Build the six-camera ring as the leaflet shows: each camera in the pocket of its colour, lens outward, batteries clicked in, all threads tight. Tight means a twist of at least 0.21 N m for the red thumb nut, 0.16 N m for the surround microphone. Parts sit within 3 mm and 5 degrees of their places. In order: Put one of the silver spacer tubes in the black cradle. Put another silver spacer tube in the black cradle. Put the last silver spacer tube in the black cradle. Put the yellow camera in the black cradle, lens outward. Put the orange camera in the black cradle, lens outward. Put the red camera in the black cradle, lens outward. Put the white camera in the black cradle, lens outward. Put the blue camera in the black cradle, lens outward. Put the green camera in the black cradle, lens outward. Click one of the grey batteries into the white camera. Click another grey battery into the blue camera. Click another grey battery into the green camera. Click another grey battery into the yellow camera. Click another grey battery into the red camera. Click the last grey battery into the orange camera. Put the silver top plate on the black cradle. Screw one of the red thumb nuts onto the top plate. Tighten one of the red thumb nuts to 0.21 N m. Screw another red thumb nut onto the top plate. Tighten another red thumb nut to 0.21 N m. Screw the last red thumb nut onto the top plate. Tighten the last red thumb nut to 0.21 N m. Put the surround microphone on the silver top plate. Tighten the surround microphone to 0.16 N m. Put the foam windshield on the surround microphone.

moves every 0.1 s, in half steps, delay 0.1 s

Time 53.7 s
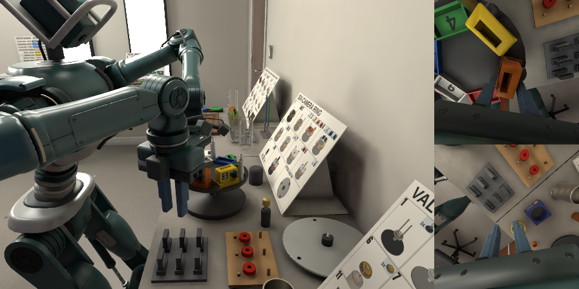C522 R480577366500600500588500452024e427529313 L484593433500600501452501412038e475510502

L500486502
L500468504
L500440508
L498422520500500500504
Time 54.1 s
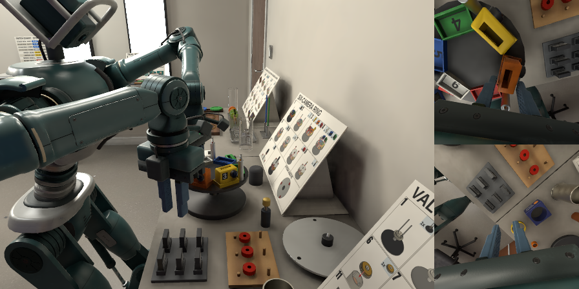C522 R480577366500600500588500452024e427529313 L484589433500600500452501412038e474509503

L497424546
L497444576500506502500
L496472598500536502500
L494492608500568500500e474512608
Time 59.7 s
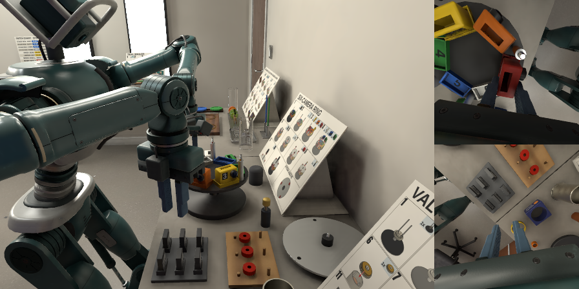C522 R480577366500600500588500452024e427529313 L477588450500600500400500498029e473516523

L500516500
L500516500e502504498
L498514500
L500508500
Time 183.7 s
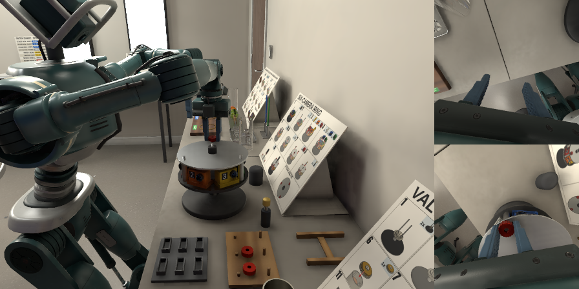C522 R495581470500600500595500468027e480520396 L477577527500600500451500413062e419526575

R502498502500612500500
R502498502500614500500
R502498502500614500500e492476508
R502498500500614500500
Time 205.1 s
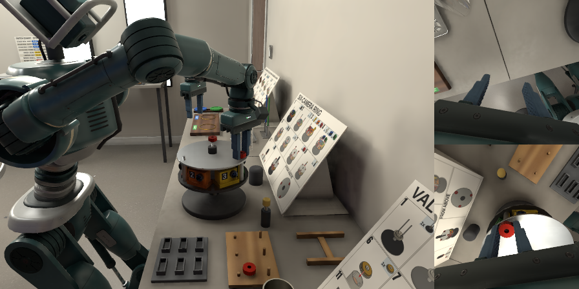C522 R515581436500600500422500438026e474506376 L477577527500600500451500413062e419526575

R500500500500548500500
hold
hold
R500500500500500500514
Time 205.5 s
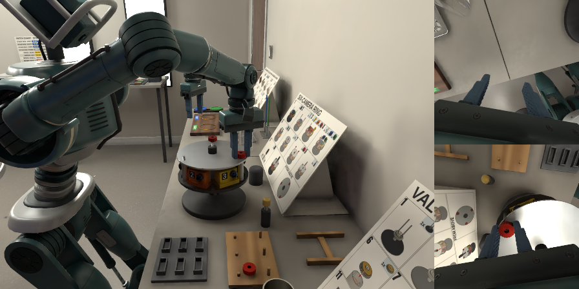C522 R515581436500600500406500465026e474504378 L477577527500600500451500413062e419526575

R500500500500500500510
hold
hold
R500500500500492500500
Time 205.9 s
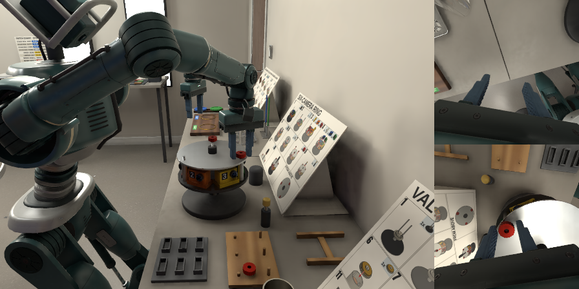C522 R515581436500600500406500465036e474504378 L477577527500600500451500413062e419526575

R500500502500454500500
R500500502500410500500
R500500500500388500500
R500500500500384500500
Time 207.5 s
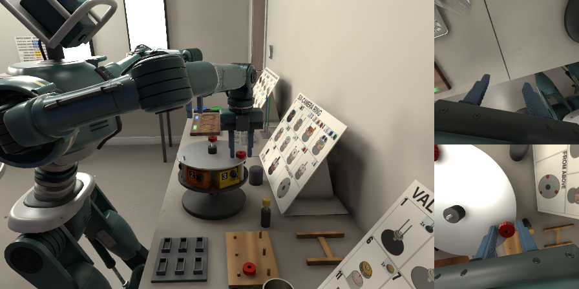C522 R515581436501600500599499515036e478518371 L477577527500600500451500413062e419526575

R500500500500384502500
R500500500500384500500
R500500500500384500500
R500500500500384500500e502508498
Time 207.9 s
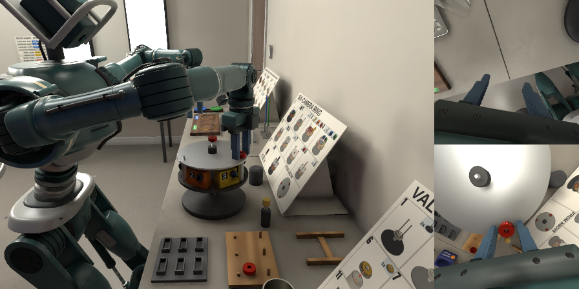C522 R515580436500600500555500583036e479521371 L477577527500600500451500413062e419526575

R500500500500384500500
R500500498500384500500
R498502498500382500500
R500500500500390500500
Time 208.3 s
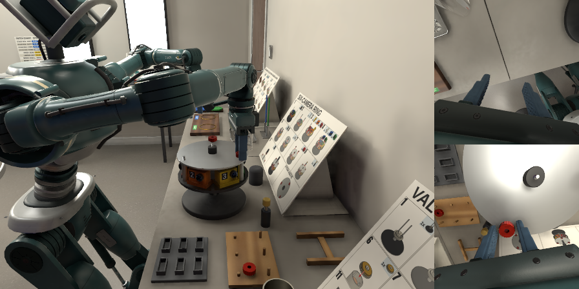C522 R515581436500600500476500597036e479524370 L477577527500600500451500413062e419526575

R500500500500430500500
R500500500500474500500
hold
R500500500500500500481
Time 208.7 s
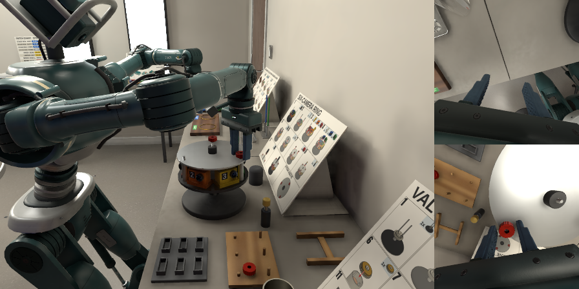C522 R515581436500600500438500579036e480525370 L477577527500600500451500413062e419526575

hold
hold
hold
R500500500500508500500
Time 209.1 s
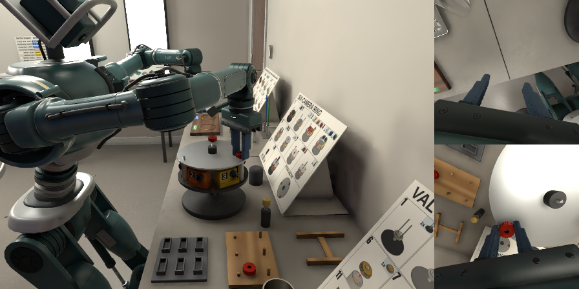C522 R515581436500600500438500579027e480525370 L477577527500600500451500413062e419526575

R500500500500546500500e498490502
R500500502500590500500
R500500502500612500500
R500502500500616500500
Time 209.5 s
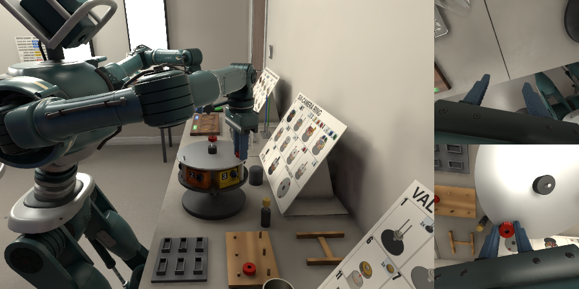C522 R515581436500600500476500597027e479524370 L477577527500600500451500413062e419526575

R500500500500616500500
R500500500500616500500e498484504
R500500500500616500500
R500500500500616500500
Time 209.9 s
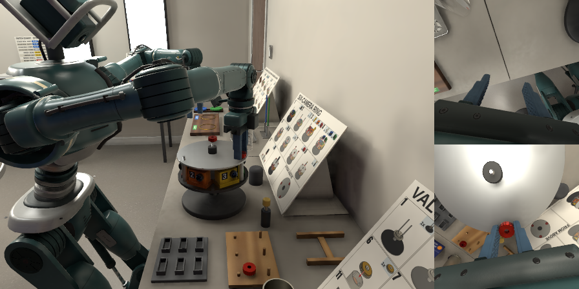C522 R515581436500600500555500583027e479522370 L477577527500600500451500413062e419526575

R500500498500618500500
R500500498500618500500e496482504
R500500498500616500500
R498502496500616500500
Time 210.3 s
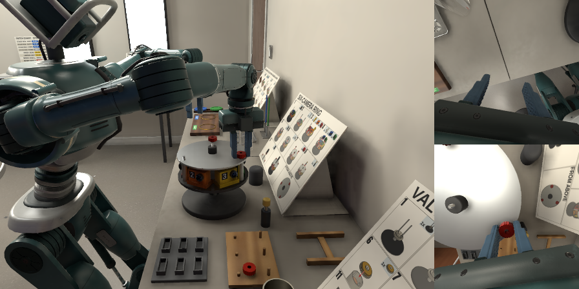C522 R515581436500600500599500514027e478519371 L477577527500600500451500413062e419526575

R498502496500616500500
R498502496500616500500
R498502496500616500500e496482506
R498502498500618502500
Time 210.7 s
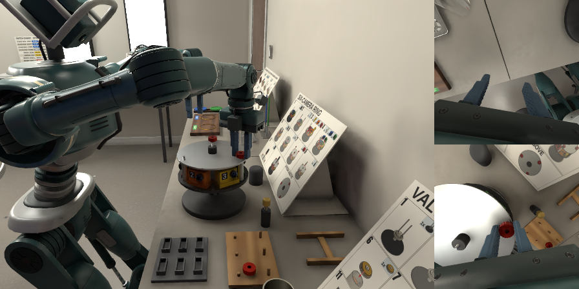C522 R515581436501600500577500436027e478516372 L477577528500600500451500413062e419526575

R498502498500616502500
R498502498500616502500e494478510
R498502498500616502500
R498502500500616500500
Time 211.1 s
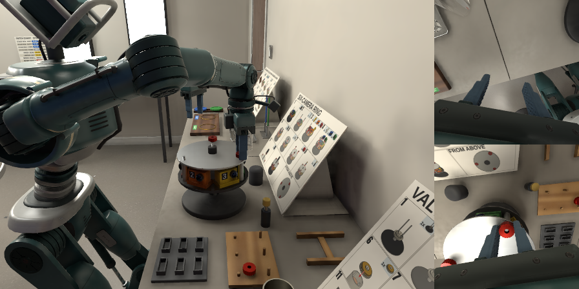C522 R516581436500600500504500400027e476512373 L477577527500600500451500413062e419526575

R498502500500616500500
R498502500500618502500
R498502500500618500500
R498502502500608500500
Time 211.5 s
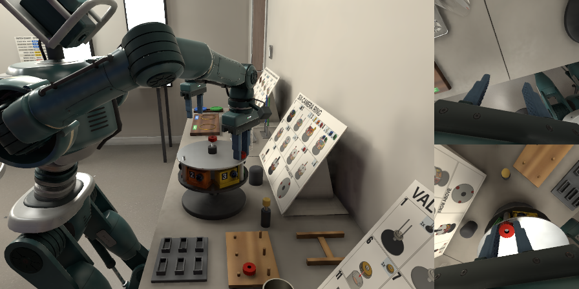C522 R515581436500600500428500430027e475507375 L477577527500600500451500413062e419526575

R498502502500570500500
hold
R500502502500504500500
hold
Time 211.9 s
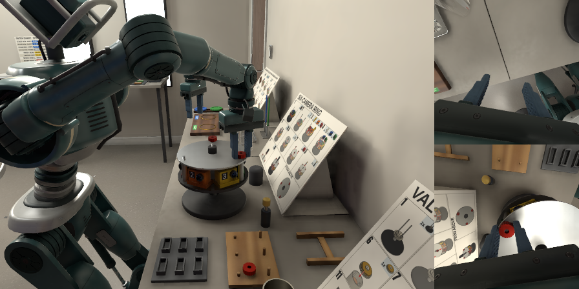C522 R515581436500600500406500465027e474505377 L477577527500600500451500413062e419526575

R500502502500500500515
R500502502500498500509
hold
R500498500
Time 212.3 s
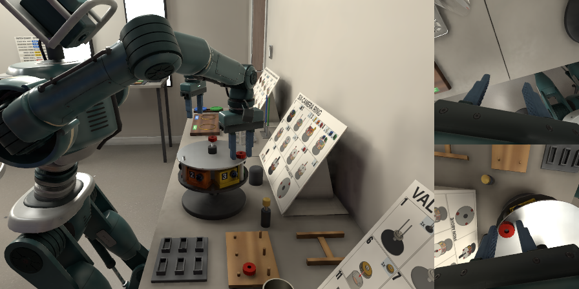C522 R515581436500600500406500465036e474505377 L477577527500600500451500413062e419526575

R500498500500492500500
R500500500500454500500e502504498
R500500500500412500500
R500500500500388500500
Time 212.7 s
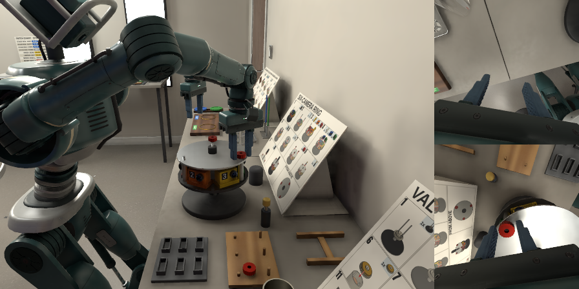C522 R515581436500600500416500446036e474505377 L477577527500600500451500413062e419526575

R498500500500384500500
R500502498500384500500
R500502500500382500500
R500502500500384500500
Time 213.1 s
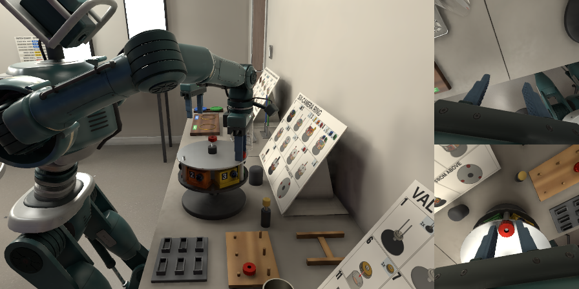C522 R515581436500600500483500401036e476510374 L477577527500600500451500413062e419526575

R500500500500384500500e504514494
R500500500500384500500
R500500502500384500500
R500500500500384500500
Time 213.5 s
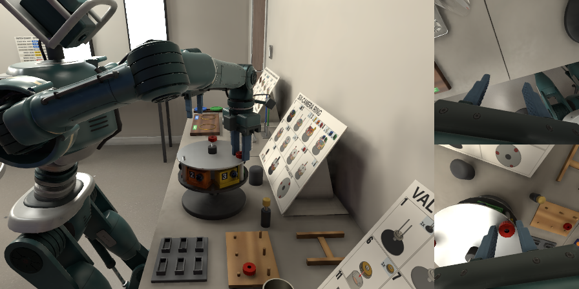C522 R515581436500600500562500422036e477514372 L477577527500600500451500413062e419526575

R500500500500384500500
R500500500500384500500
R500500500500384500500e502510496
R500498498500384500500
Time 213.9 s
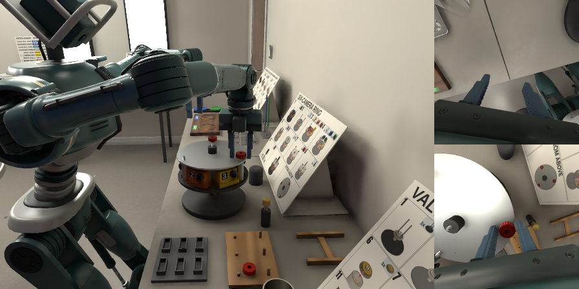C522 R515581436500600500600500493036e478518371 L477577527500600500451500413062e419526575

R500498498500382500500
R500500500500384500500
R500500500500384500500
R502500500500384500500
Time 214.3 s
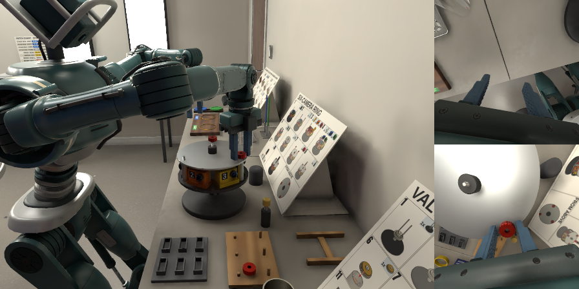C522 R515581436500600500572500570036e479521370 L477577527500600500451500413062e419526575

R500502500500384500500
R500502500500382500500e502508500
R500502500500382500500
R500500500500382500500
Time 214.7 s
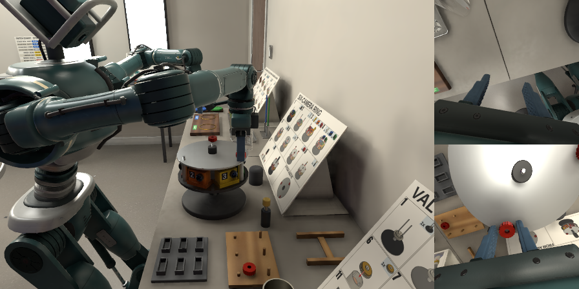C522 R515581436500600500496500600036e479524370 L477577527500600500451500413062e419526575

R500500500500392500500
R500500500500430500500
R500500500500472500500
hold
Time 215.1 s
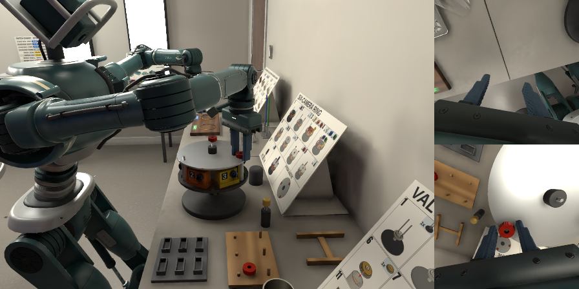C522 R515581436500600501438499579036e480526370 L477577527500600500451500413062e419526575

R500500500500500500482
hold
hold
hold
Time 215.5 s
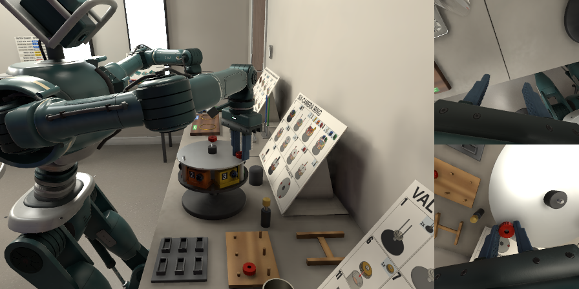C522 R515581436500600501438499578027e480526370 L477577527500600500451500413062e419526575

R500500500500508500500
R500500500498548500500
R500500500498590500500e498486504
R500500500500612500500
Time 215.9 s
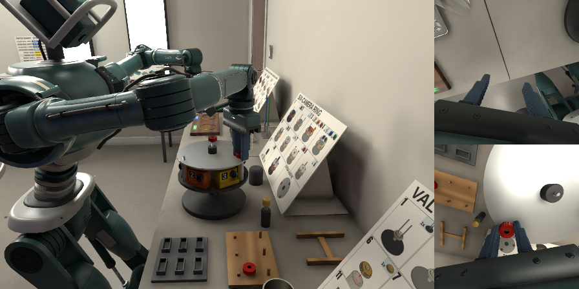C522 R515581436500600500457500590026e480526370 L477577527500600500451500413062e419526575

R500500500500616498500
R500500500500616500500
R500500500500616500500
R500500500500616500500e496482502
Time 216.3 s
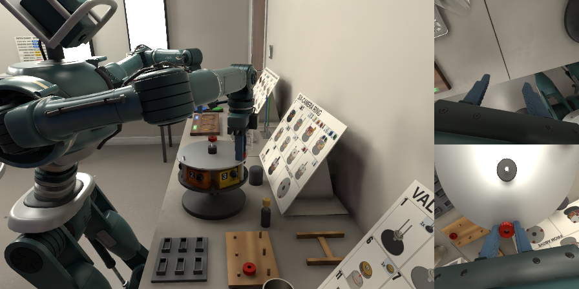C522 R515581436500600500537500593026e479523370 L477577527500600500451500413062e419526575

R500500500500616500500
R500500500500616500500
R500498500500616500500
R500500500500616500500
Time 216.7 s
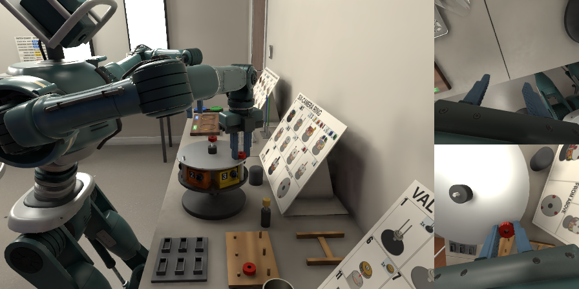C522 R515581436500600500594500534026e479520371 L477577527500600500451500413062e419526575

R498500500500616500500e496480506
R498500500500616500500
R498500500500616500500
R498500500500616500500
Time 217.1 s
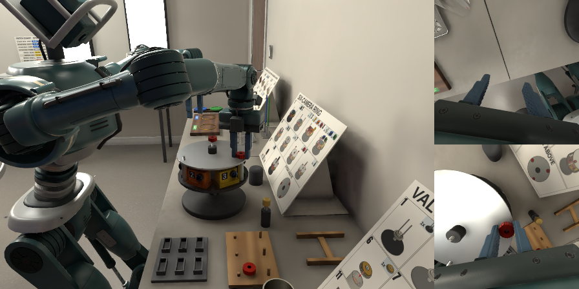C522 R515581436500600500589500454026e478517372 L477577527500600500451500413062e419526575

R498500500500618500500
R498500500500616500500e494478508
R498500500500616500500
R498500500500616500500
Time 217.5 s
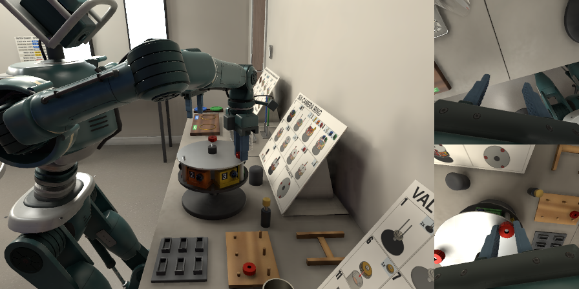C522 R515581436500600500525500403026e477513373 L477577527500600500451500413062e419526575

R498500502500618500500
R498500502500616500500
R498500502500616500500e492476514
R498500502500616500500
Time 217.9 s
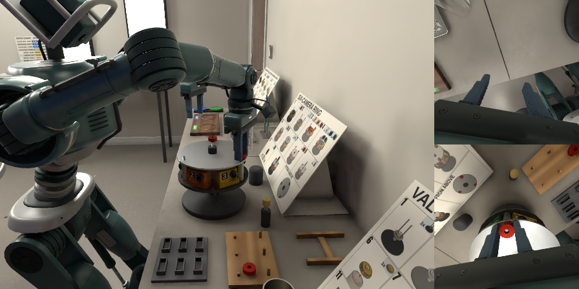C522 R515581436500600500445500417026e476509375 L477577527500600500451500413062e419526575

R498500502502608500500
R498500502502570500500
hold
R498498502500504500500
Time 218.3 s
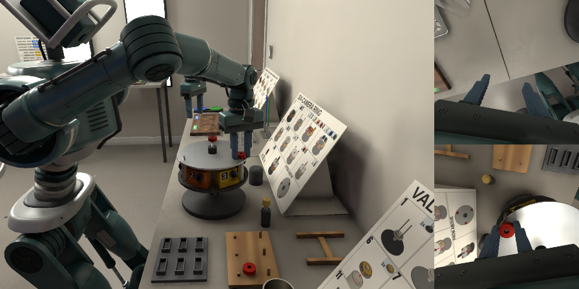C522 R515581436500600500406500465026e474505377 L477577527500600500451500413062e419526575

hold
R500498502500500500514
R500498502500500500509
R500500502
hold
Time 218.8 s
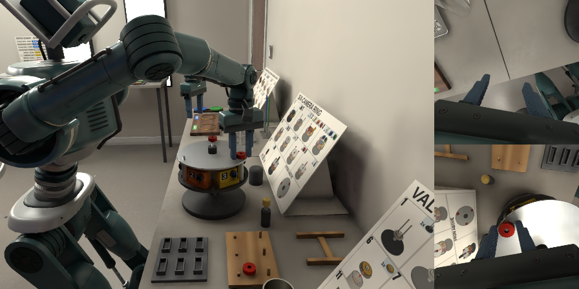C522 R515581436500600500406500465035e474505377 L477577527500600500451500413062e419526575

R500500500500492500500
R500498498500452500500
R500498498500410500500
R500500498500388500500
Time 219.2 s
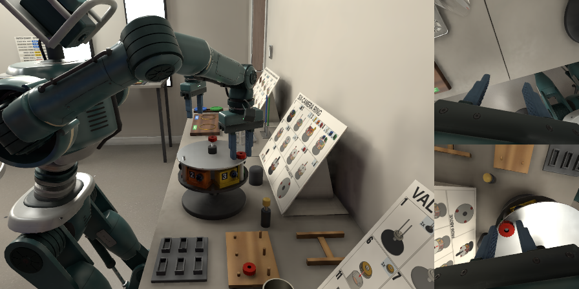C522 R515581436500600500412500453035e474506377 L477577527500600500451500413062e419526575

R498502498500384502500
R500502500500384500500e506518492
R500500500500384500500
R500500502500384500500
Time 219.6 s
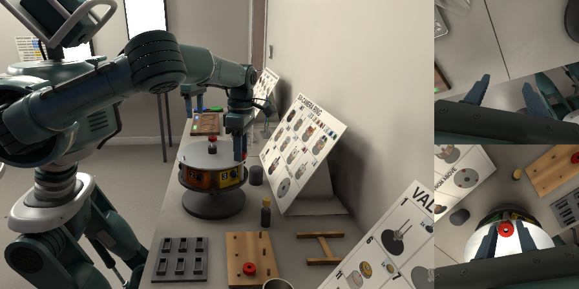C522 R515581436500600500473500404035e476510374 L477577527500600500451500413062e419526575

R500500500500384500500
R502500500500384500500
R500500500500382500500
R500500502500384500500e504514496
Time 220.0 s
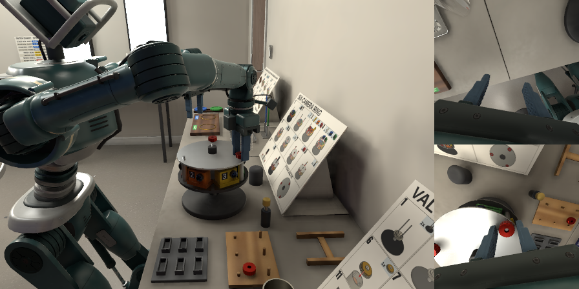C522 R515581436500600500554500416035e477515372 L477577527500600500451500413062e419526575

R500502500500384500500
R500500500500384500500
R500500498500384500500
R500500500500384500500
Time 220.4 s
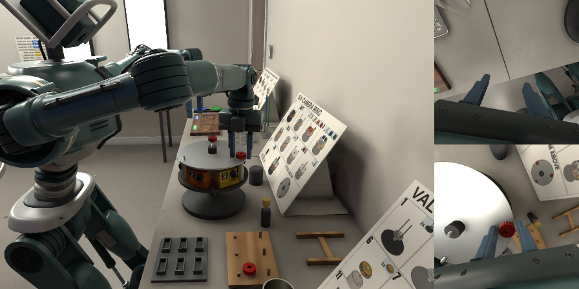C522 R515581436500600500599500483035e478518371 L477577527500600500451500413062e419526575

R498502502500384500500e502510498
R498500500500384500500
R500498500500382500500
R500498500500384500500
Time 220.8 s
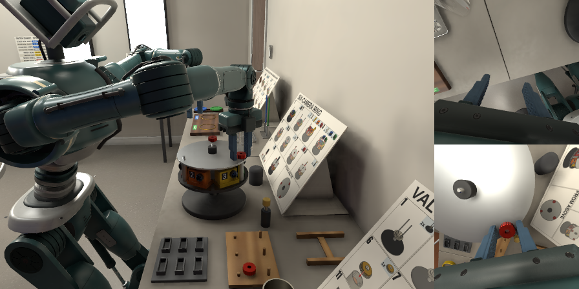C522 R515581436501600500578499562035e479521370 L477577527500600500451500413062e419526575

R500500500500382500500
R502500500500384500500
R502502500498384500500e502508502
R500502500498384500500
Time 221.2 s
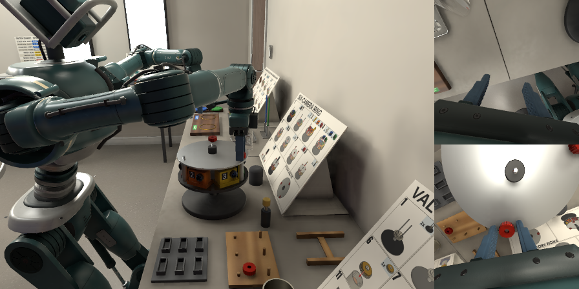C522 R515581436500600501507499600035e479524370 L477577527500600500451500413062e419526575

R500500500500392500500
R500500500500430500500
R500500500500472500500
hold
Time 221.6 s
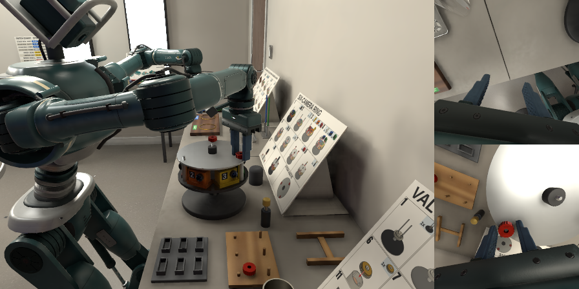C522 R515581436500600500440500580035e480526370 L477577527500600500451500413062e419526575

R500500500500500500482
hold
hold
hold
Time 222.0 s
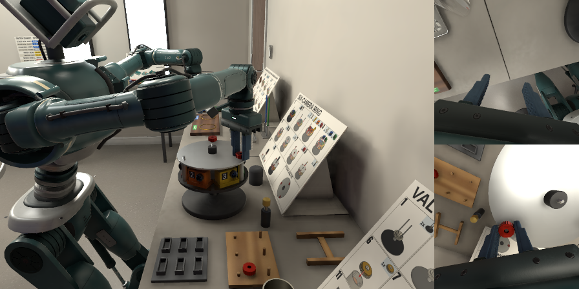C522 R515581436500600500438500578027e480526370 L477577527500600500451500413062e419526575

R500500502500508500500
R500500502500546500500
R500500500500586500500
R500500502500608500500e498486504
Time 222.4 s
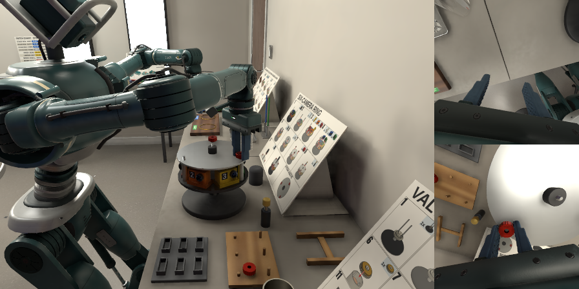C522 R515581436500600500449500586026e480526370 L477577527500600500451500413062e419526575

R500502502500614500500
R500500502500614500500
R500500500500614500500
R500500500500612500500e498484504
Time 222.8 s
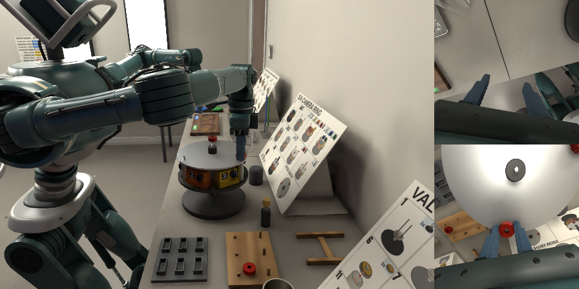C522 R515581436500600500526500597026e479523370 L477577527500600500451500413062e419526575

R500502500500612500500
R500502500500614500500
R500502500500614500500
R500500500500612500500
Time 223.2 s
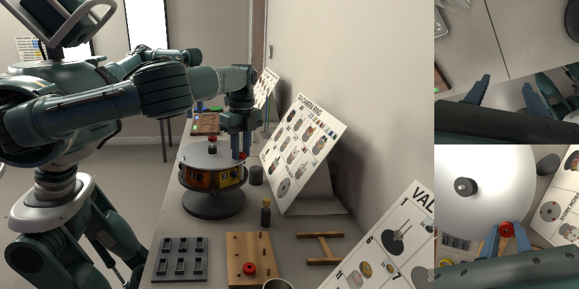C522 R515581436500600500588500548026e479520371 L477577527500600500451500413062e419526575

R500500500500612500500e496482504
R500500500500614500500
R500502500500614500500
R500502500500614500500
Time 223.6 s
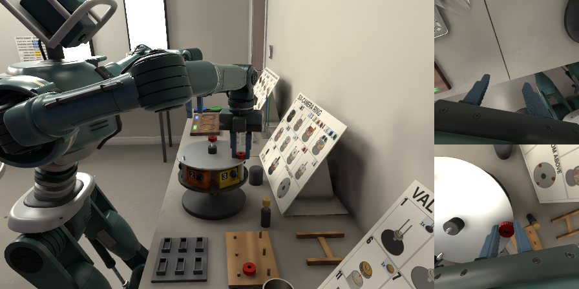C522 R515581436500600500595500469026e478517372 L477577527500600500451500413062e419526575

R500502500500614500500
R500502502500612500500e494480508
R500502502500614500500
R500502502500612500500
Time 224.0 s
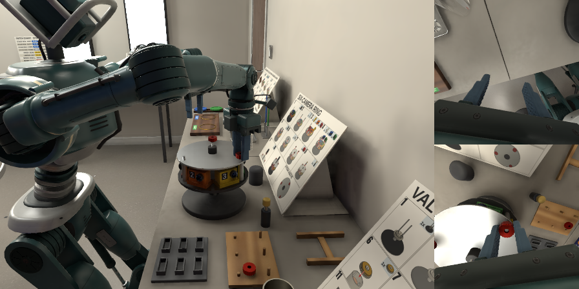C522 R515581436500600500543500410026e477514373 L477577527500600500451500413062e419526575

R498502500500614500500
R498502500500614500500
R498502500500614500500
R498502502500612500500e492474514
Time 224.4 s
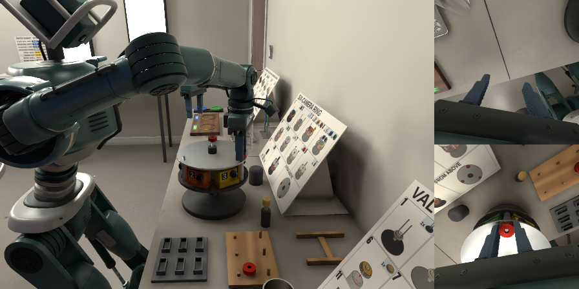C522 R515581436500600500463500407026e476510374 L477577527500600500451500413062e419526575

R498502502500612500500
R498502502500614500500
R498502502500608500500
R498502500500570500500
